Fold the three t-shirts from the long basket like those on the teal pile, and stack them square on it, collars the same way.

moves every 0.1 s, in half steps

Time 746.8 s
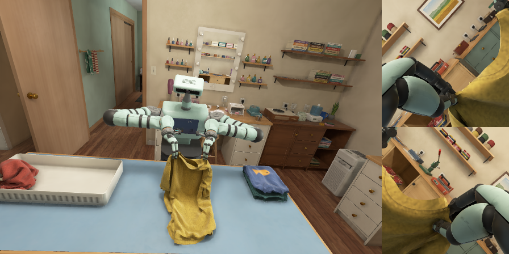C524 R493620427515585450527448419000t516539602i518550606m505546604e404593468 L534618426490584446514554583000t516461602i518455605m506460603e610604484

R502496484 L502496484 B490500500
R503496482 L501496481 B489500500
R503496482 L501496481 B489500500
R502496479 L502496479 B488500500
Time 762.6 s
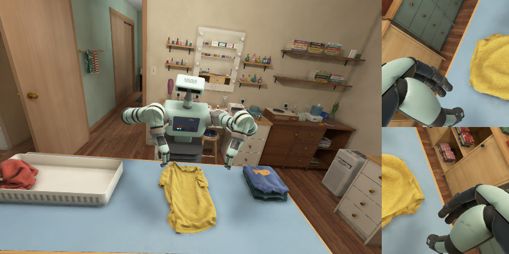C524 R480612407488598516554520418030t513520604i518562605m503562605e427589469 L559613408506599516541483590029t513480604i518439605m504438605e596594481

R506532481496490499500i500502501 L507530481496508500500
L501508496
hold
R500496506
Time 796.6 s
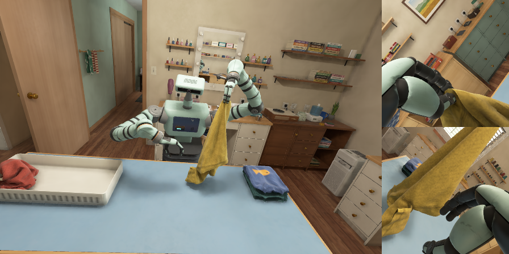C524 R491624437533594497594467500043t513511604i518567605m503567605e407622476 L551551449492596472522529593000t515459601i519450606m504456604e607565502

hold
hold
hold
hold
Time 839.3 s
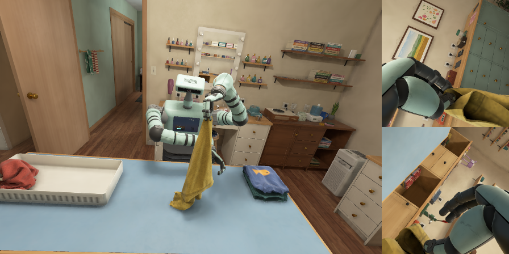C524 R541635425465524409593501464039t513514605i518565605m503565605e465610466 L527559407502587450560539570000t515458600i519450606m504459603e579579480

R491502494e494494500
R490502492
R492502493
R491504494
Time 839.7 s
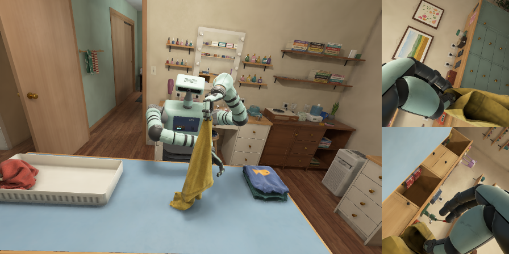C524 R540636423465524409593501464039t513514605i518565605m503565605e464609466 L527559407502587450560539570000t515458600i519450606m504459603e579579480

R492504493
R496502488
R502498486
R504496484
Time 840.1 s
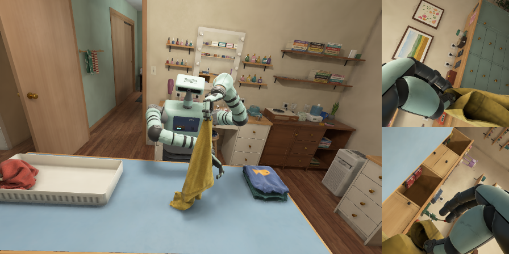C524 R539637420465524410593501464039t513514605i518565605m503565605e463609466 L527559407502587450560539570000t515458600i519450606m504459603e579579480

R504498484
R502496484
R502496486
R499496493
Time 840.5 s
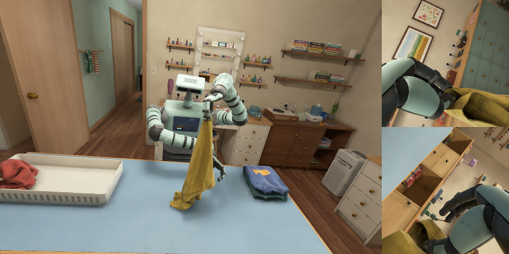C524 R540637416465524410593501464039t513514605i518565605m503565605e464609466 L527559407502587450560539570000t515458600i519450606m504459603e579579480

R498496499
hold
hold
hold
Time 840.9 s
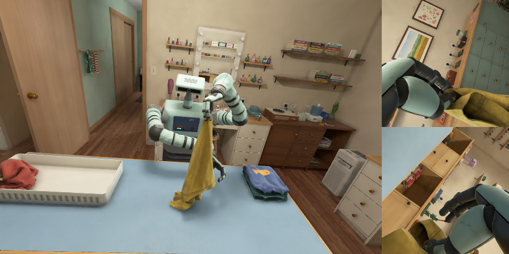C524 R540637415465524409593501464039t513514605i518565605m503565605e464609466 L527559407502587450560539570000t515458600i519450606m504459603e579579480

hold
hold
R497500512
R495502522
R495502524
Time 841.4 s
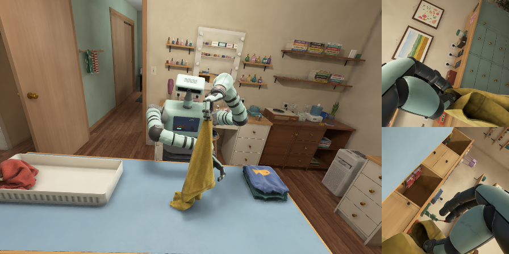C524 R540638418465524409593501464039t513514605i518565605m503565605e464610466 L527559407502587450560539570000t515458600i519450606m504459603e579579480

R497502525e498502499
R497502525
R495502522
R496504516
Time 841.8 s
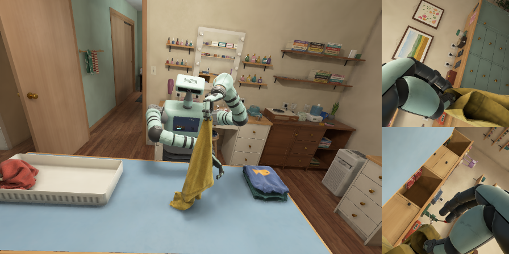C524 R540639422465524409593501464039t513514605i518565605m503565605e464611466 L527559407502587450560539570000t515458600i519450606m504459603e579579480

R497504507
R497502503
R496502500
hold
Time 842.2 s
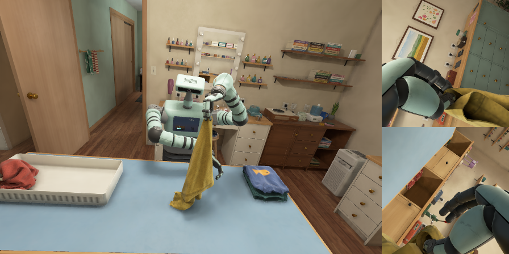C524 R539640423465524409593501464039t513514605i518565605m503565605e463612466 L527559407502587450560539570000t515458600i519450606m504459603e579579480

hold
hold
hold
R498498506496490500500
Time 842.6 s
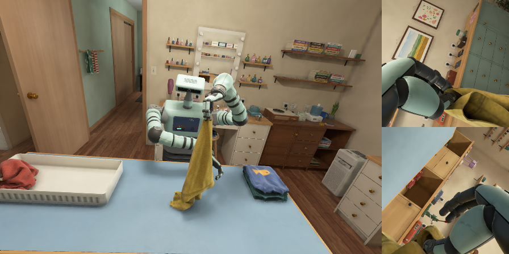C524 R539640423466523409594501465039t513514605i518565605m503565605e463612466 L527559407502587450560539570000t515458600i519450606m504459603e579579480

R497498507491482501500
R495498507491480501500
R495498507493480501500
R497496507491480501500
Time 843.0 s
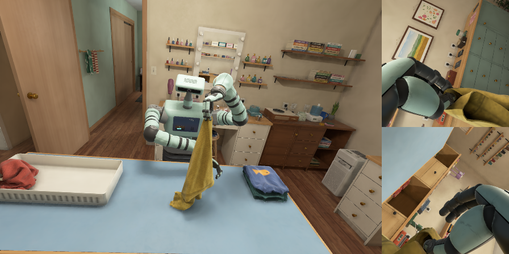C524 R539641423480517403598500480039t513514605i518565605m503565605e457610465 L527559407502587450560539570000t515458600i519450606m504459603e579579480

R498498506491478501500e475484497
R498498506491478501500
R497496507491480501500
R495498507491480501500
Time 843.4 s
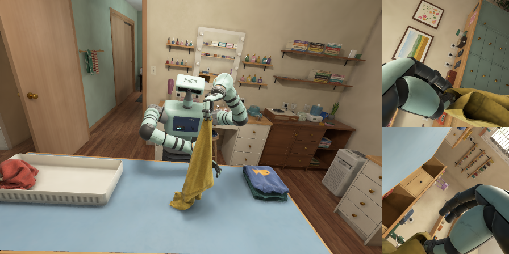C524 R539640424496510401600500496039t513514605i518565605m503565605e452607464 L527559407502587450560539570000t515458600i519450606m504459603e579579480

R497498503493480501500
R500498496495488502500
R503496488
R503496486
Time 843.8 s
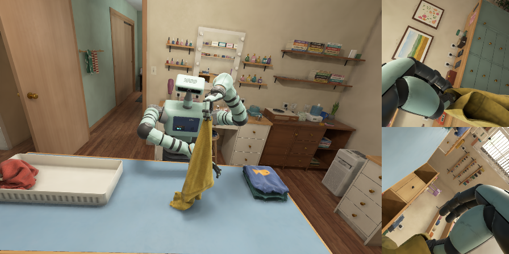C524 R540640422504507400600501504039t513514605i518565605m503565605e449606464 L527559407502587450560539570000t515458600i519450606m504459603e579579480

R502496486
R502496484
R502496486e508494501
R502496486
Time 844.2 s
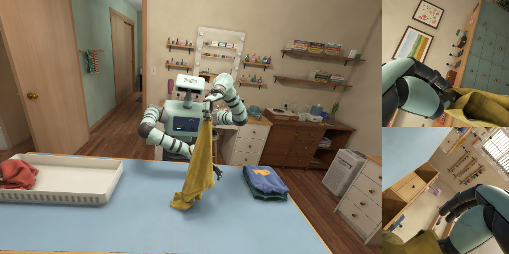C524 R540640418504507400600501504039t513514605i518565605m503565605e450605464 L527559407502587450560539570000t515458600i519450606m504459603e579579480

R501494487
R500496494
hold
hold
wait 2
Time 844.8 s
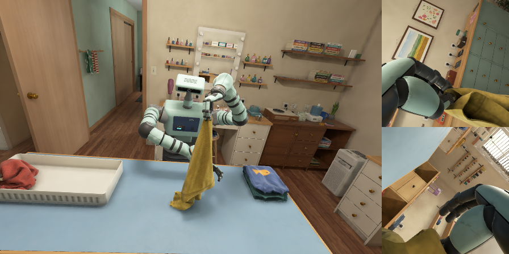C524 R541640416504507400600501504039t513514605i518565605m503565605e451605464 L527559407502587450560539570000t515458600i519450606m504459603e579579480

R501496496
R504494491t500502500i500497500m500498500
R500494494t500505500
R496494500t500503500i500498500m500498500
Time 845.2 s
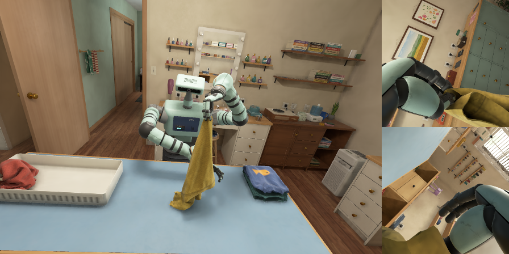C524 R541640414504507400600501504036t513515605i518563605m503564605e451605465 L527559407502587450560539570000t515458600i519450606m504459603e579579480

R495496502i500499500
R495496502t500506499i500496499m501497499
R495496502t500502500i500498500m500497500
R495496502t500504500i500496500m500495500
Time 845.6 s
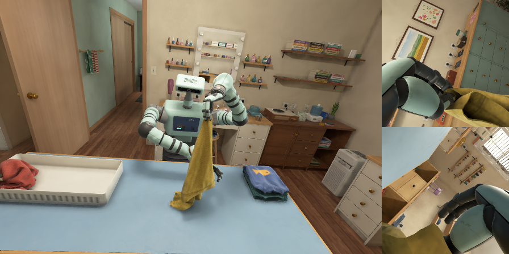C524 R540640414504507400600501504028t513520604i518560605m503561605e450605464 L527559407502587450560539570000t515458600i519450606m504459603e579579480

R495496502t500503500i500497500m500496500
R495496502t500504500i500496500m500495500
R495496502t500504500i500496500m500495500
R495496502t500504500i500494500m500495500
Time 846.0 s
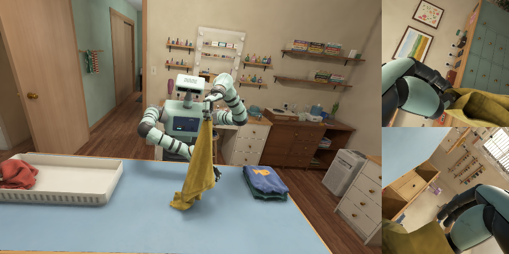C524 R539639414504507400600501504020t513523604i518556605m503555605e449604464 L527559407502587450560539570000t515458600i519450606m504459603e579579480

R495496502t499504500i500496500m500495500
R495498502t499504500i500496500m500495500
R495498502t500504500i500496500m500495500
R495496502t500504500i500496500m500495500
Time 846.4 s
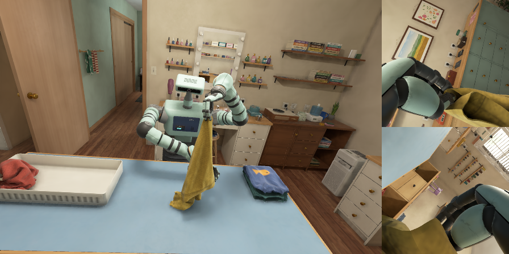C524 R538640414504507400600501504010t513528604i518551605m503549605e448605464 L527559407502587450560539570000t515458600i519450606m504459603e579579480

Rt500504500i500496500m500495500
Rt500504500i500495500m500495500
Rt500505500i500495500m500495500
Rt500505500i500495500m500494500
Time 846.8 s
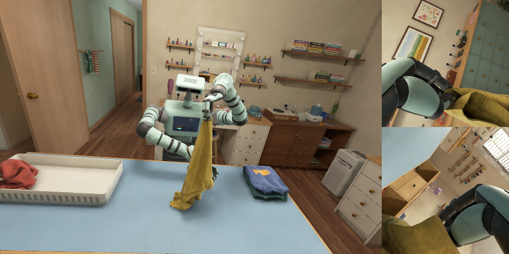C524 R538640414504507400600501504000t513532605i518546605m503543606e448604464 L527559407502587450560539570000t515458600i519450606m504459603e579579480

Rt500505500i500495500m500494500
Rt500507499i500494498
Rt500506499i500493498
Rt501512496i499493498m501495497
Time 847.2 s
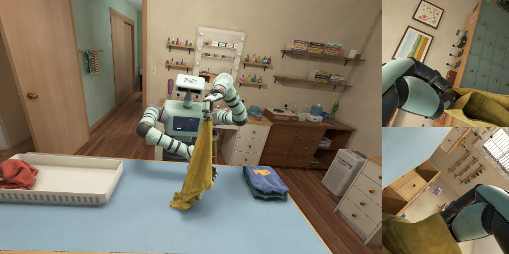C524 R538640414504507400600501504000t513532606i518543606m503541607e448604464 L527559407502587450560539570000t515458600i519450606m504459603e579579480

Rt501519493i498489496m501492496
Rt502525490i498486494m501491495
Rm501491495
R500496504i499486494
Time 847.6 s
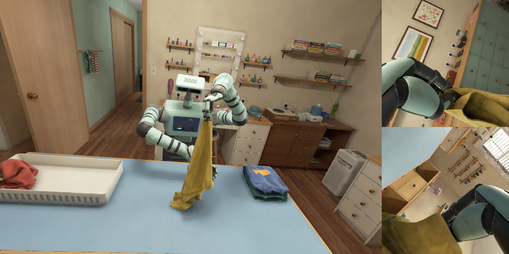C524 R538640414504507400600501504000t512533606i516543606m503540607e448604464 L527559407502587450560539570000t515458600i519450606m504459603e579579480

R504492512504504500500
R510486523509508499500
R512484529511508500500t502525490
R514486529511508500500e521486502
